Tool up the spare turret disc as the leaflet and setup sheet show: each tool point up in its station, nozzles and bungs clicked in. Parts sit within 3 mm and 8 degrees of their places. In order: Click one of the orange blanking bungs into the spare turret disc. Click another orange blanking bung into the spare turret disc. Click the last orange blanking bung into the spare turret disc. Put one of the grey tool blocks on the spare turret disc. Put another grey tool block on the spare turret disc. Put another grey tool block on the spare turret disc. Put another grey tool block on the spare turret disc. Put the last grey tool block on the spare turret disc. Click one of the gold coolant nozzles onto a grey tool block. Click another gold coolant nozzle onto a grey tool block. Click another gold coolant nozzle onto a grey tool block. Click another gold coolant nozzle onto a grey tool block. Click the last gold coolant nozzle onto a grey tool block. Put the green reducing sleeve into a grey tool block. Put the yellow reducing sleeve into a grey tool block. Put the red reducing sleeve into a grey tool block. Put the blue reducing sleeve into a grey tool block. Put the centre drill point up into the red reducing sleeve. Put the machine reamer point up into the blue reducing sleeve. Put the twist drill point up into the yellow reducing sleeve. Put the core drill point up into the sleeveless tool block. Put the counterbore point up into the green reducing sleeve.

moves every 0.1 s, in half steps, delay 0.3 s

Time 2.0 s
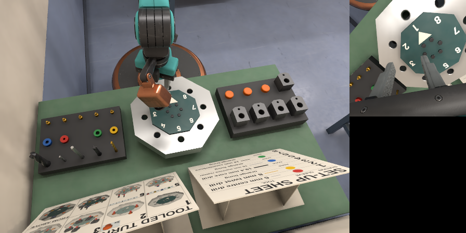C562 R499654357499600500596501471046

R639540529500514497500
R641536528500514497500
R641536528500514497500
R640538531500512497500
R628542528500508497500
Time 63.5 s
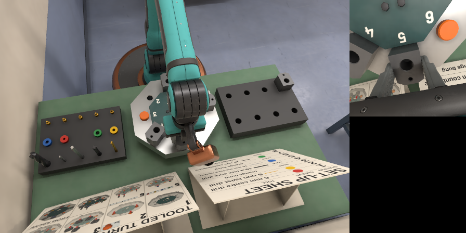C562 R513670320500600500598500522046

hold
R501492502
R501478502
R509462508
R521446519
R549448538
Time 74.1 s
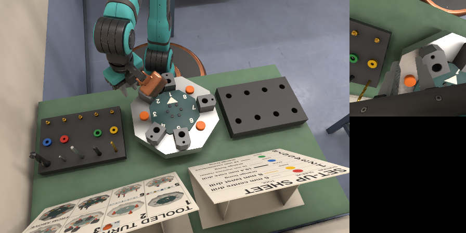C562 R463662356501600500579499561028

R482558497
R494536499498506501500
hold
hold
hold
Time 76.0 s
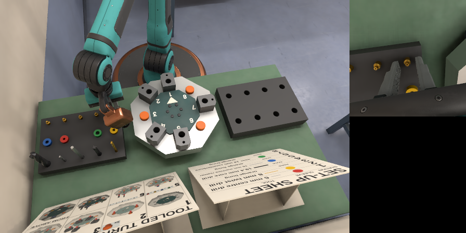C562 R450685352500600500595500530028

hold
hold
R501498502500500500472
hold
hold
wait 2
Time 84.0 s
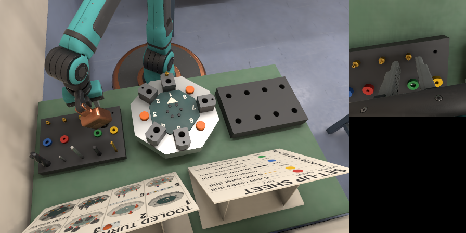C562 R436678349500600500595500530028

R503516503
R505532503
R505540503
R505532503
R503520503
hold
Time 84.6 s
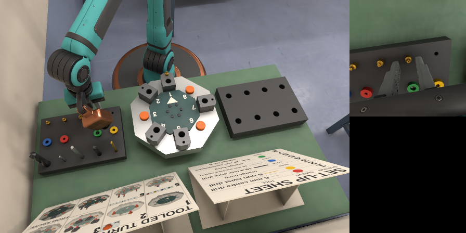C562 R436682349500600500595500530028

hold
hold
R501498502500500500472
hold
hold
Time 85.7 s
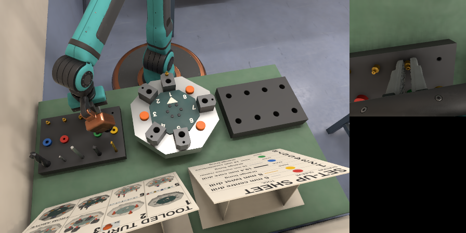C562 R436686349500600500595500530011

R556422524
R586428536
R605442544
R612448546
R610452544
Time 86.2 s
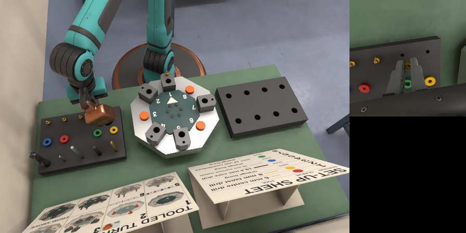C562 R443672351500600500595501530011

R609452543
R601462539
R590476535
R564496525
R539508517
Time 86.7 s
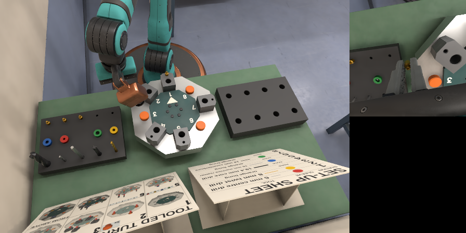C562 R467661362499600500595501530011

R516512507
hold
R501500502
hold
hold
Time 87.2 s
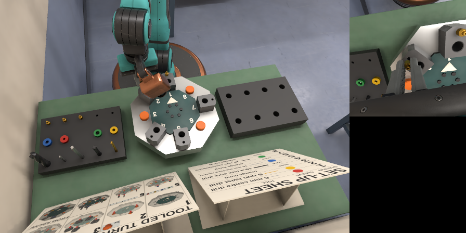C562 R478661366500600500595500530011

R501500502
R500504500
R500506500
R500506500
R501506502
R501506504
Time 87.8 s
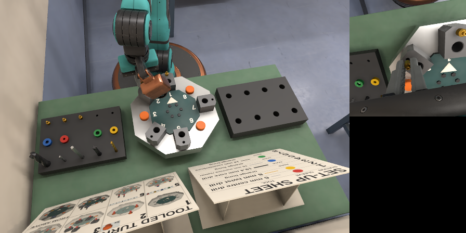C562 R479662366500600500595500530011

R500506503
R500506503
R501510502
R501514502
R501518502
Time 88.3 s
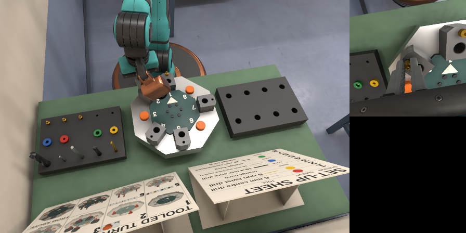C562 R479663366500600500595500530011

R500518503
hold
hold
R501506502
R500502503
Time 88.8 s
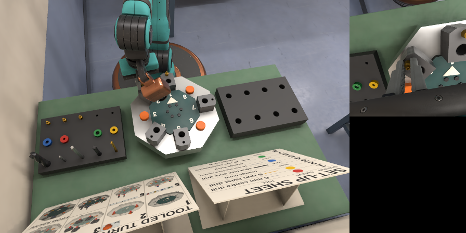C562 R478665366500600500595500530011

hold
hold
R500500503500500500509
R500498503
R500496503
R500494503500500500509
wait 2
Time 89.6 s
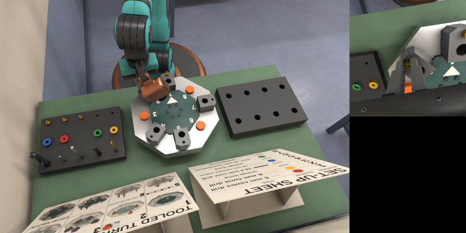C562 R478665366500600500595500530012

R501494502500500500509
R501494502500500500516
hold
hold
hold
R498492501
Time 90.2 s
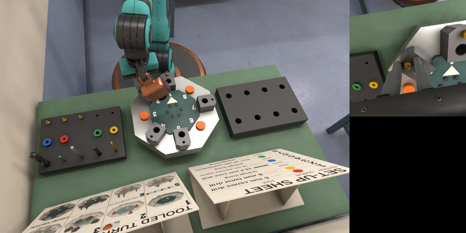C562 R479664366500600500595500530028

R500478503
R486462498
R463452489
R431464478
R404488470
R387516465
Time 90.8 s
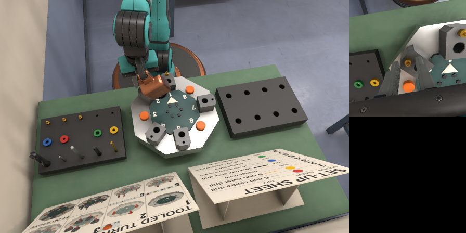C562 R477660366500600500595500530028

R377534463
R376542458
R381544457
R385546456
R389550461
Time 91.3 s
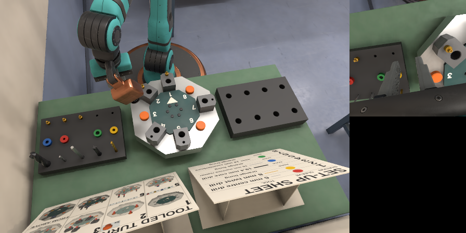C562 R454661357501600500595499530028

R398550466
R412548471
R435542480
R461536490
R483524498
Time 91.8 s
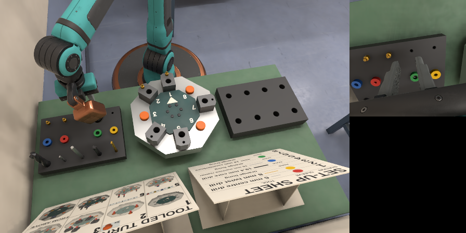C562 R429672348501600500595499530028

R496512501
hold
hold
hold
R503516500
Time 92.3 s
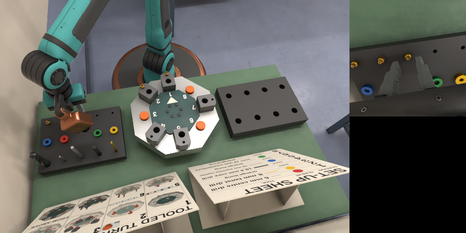C562 R422679345500600500595500530028

R503532500
R503540503
R501532504
R501518504
hold
hold
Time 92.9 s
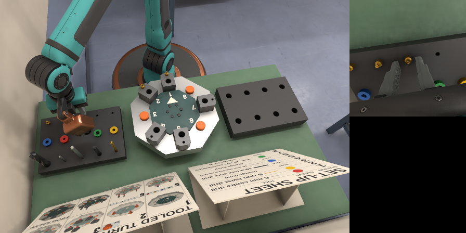C562 R422684345500600500595500530028

hold
R501498502500500500472
hold
hold
hold
R501490502
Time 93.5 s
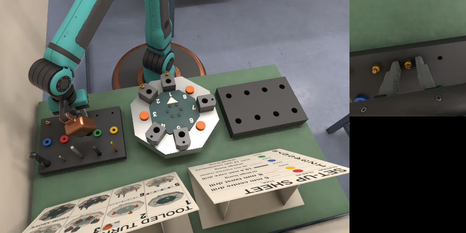C562 R422686346500600500595500530013

R501478502
R506454501
R511430501
R535412502
R571408505
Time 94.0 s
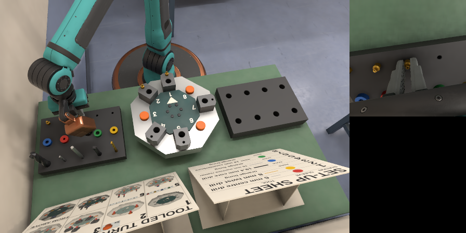C562 R422684346500600500595500530011

R604420508
R624438513
R636458516
R645470514
R650480510
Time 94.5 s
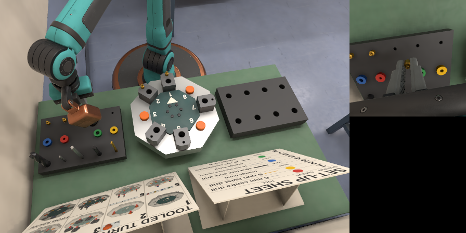C562 R436666346499600500595501530011

R653488508
R653488508
R650484510
R648480512
R649480513
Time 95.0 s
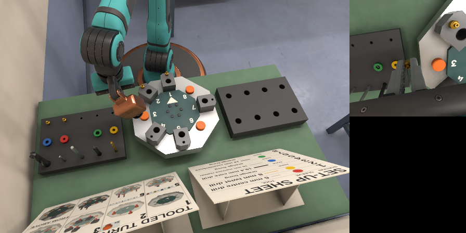C562 R469660349499600500595501530011

R655482514
R659484516
R658488514
R655494511
R640504508
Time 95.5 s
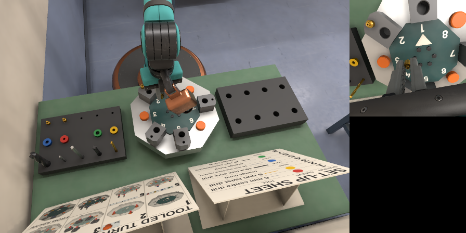C562 R503656352499600500595501530011

R617516508
R583526507
R548530505
R521524504
R506514501
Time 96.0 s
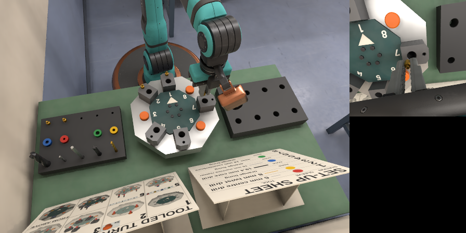C562 R535657355499600500595501530011

hold
hold
hold
hold
hold
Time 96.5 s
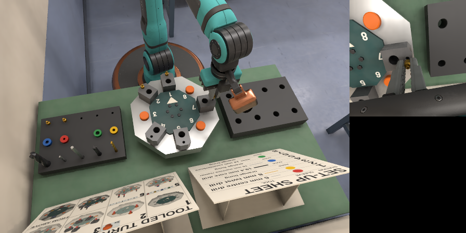C562 R539661355500600500595500530011

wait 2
R498500504
R498502504
R498504504
R500504503
R500504503
R500506503
R498506504
R500508503
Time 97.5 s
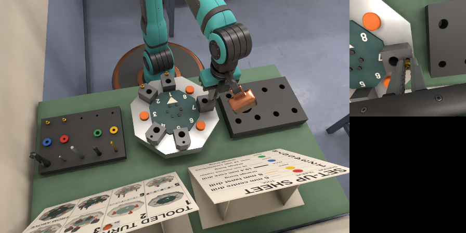C562 R539662355500600500595500530011

R500512503
R500516503
R498518501
R498516501
hold
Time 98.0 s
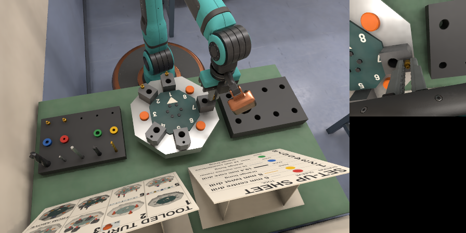C562 R539664355500600500595500530011

R497510500
R498506501
R498502501
hold
hold
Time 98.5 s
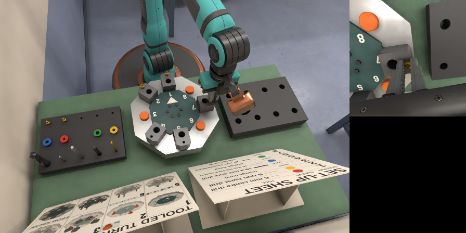C562 R539665355500600500595500530011

R498500501500500500509
R498498501
R498496501
R498494501498500501509
hold
hold
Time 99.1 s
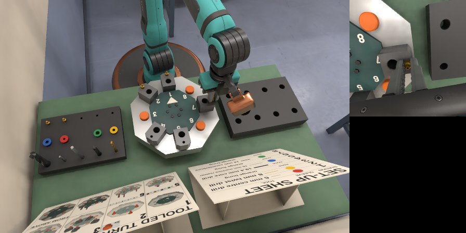C562 R539665355500600500595500530012

R498496501500500500516
hold
R498496501
R498486501
R493472503
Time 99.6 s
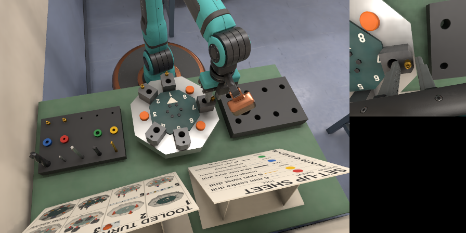C562 R539665355500600500595500530028

R470460501
R439456498
R404468493
R379484490
R366500490
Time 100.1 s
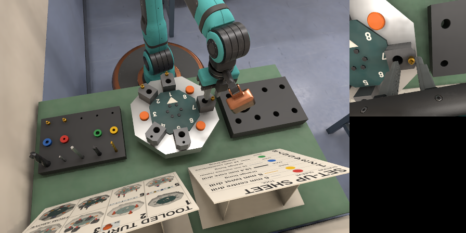C562 R534659355500600500595500530028

R363506492
R360510495
R357512495
R354512492
R353514490
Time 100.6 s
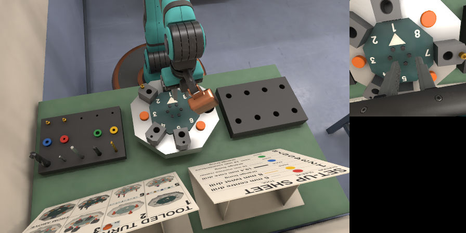C562 R505658352501600500595499530028

R354518492
R357522495
R357522492
R358522489
R358518486
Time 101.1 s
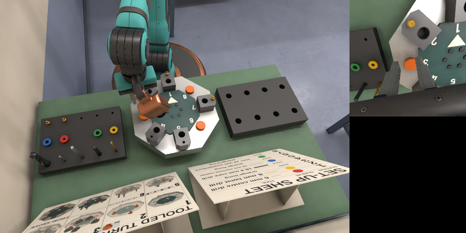C562 R472662349501600500595499530028

R356514488
R354514492
R355518496
R361526497
R369532497
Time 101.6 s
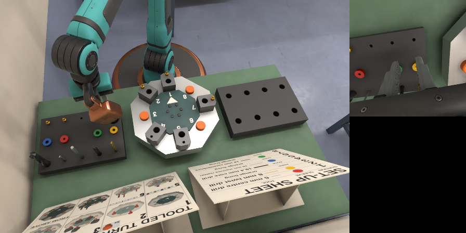C562 R439666346501600500595499530028

R391540498
R415544497
R449540497
R475532497
R493518498
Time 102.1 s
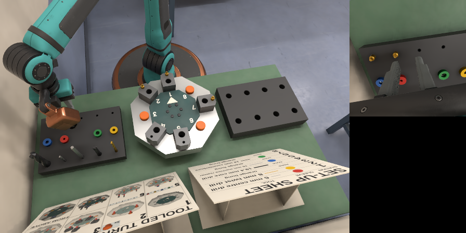C562 R412674345501600500595499530028

hold
hold
hold
hold
hold
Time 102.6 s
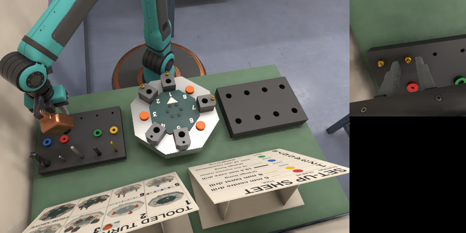C562 R408679344500600500595500530028

hold
R504496502
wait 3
R502516499
R502534496
R502544496
R503536497
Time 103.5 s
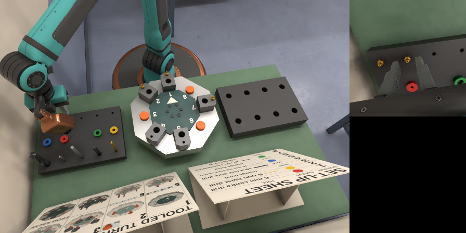C562 R409679344500600500595500530028

R503520500
hold
hold
hold
R501498502500500500472
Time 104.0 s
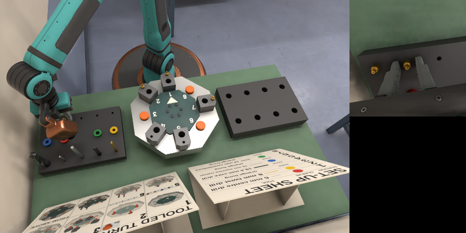C562 R409686343500600500595500530028

hold
hold
hold
R501490502
R501478502
R507456499
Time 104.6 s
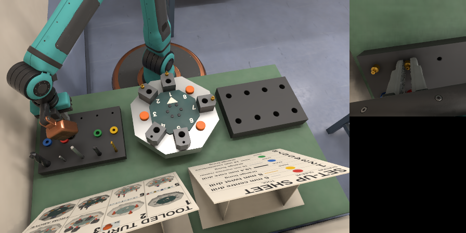C562 R409686343500600500595500530011

R519434495
R544426488
R578434478
R604450470
R618462464
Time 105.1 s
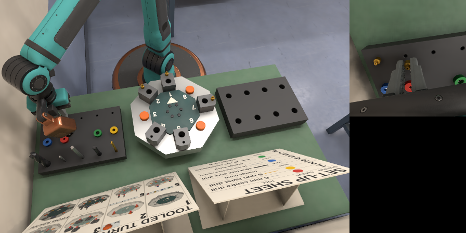C562 R412676342500600500595500530011

R623468465
R624470466
R623470468
R620470464
R620468464
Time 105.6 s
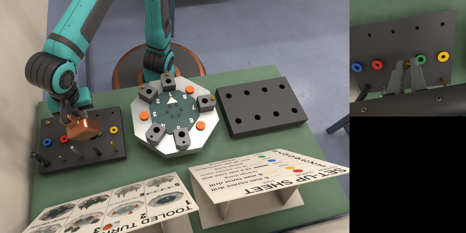C562 R438667334499600500595501530011

R622470466
R624470466
R628474464
R620482464
R609494469
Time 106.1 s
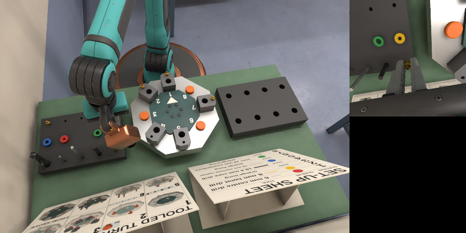C562 R465661326499600500595501530011

R584504476
R553512486
R525512493
R509508498
hold
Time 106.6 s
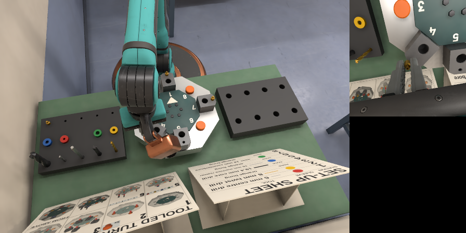C562 R487660320499600500595501530011

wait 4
R498498501
hold
hold
R500498503
hold
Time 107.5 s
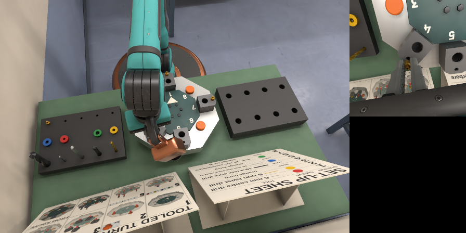C562 R488661320500600500595500530011

hold
R501500504
R502504506
R502506506
R500506503
R501504502
R501504502
R501504502
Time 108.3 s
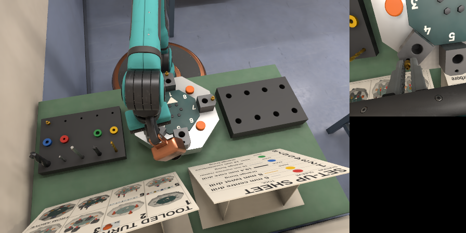C562 R489662320500600500595500530011

R498504501
R498510501
R500516500
R500520500
R500518500
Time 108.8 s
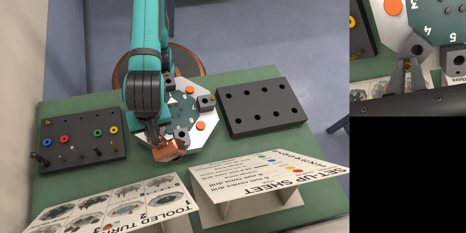C562 R489664320500600500595500530011

hold
hold
R500506500
R501502502
hold
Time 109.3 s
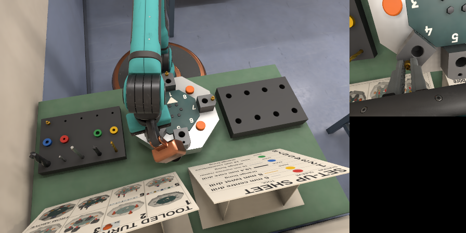C562 R489665320500600500595500530011

hold
R500500503499500498509
R500498503
R500496503
R500494503500500500509
hold
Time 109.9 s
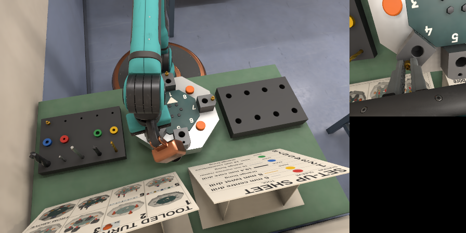C562 R489665320500600500595500530012

hold
R500494503500500500516
hold
R501498502
hold
R501492502
R498476501
R481462502
R452454511
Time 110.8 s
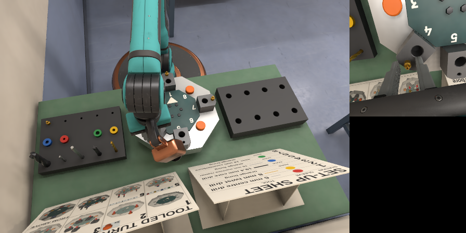C562 R489665320500600500595500530028

R414466521
R381484531
R364506535
R357520536
R357528536
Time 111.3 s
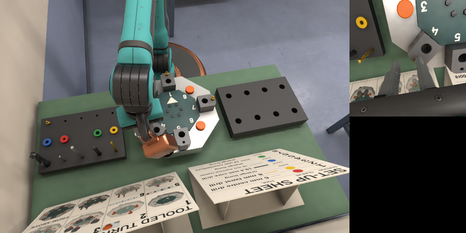C562 R479658322501600500595499530028

R358530535
R360530533
R359530532
R360530531
R363528531
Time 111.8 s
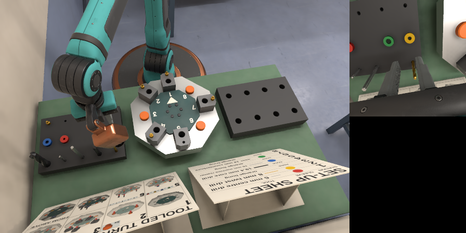C562 R446663329501600500595499530028

R366528531
R367530533
R377532532
R393536530
R421536523
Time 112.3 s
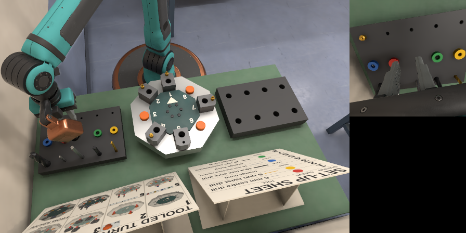C562 R415670335501600500595499530028

R453530515
R479520506
R494508502
hold
hold
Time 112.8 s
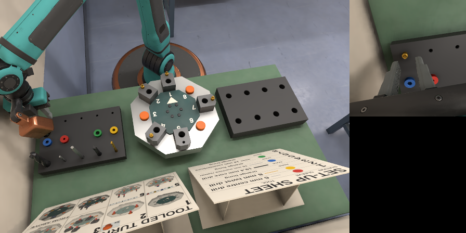C562 R395677340501600500595499530028

hold
hold
hold
R504498502
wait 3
R503516500
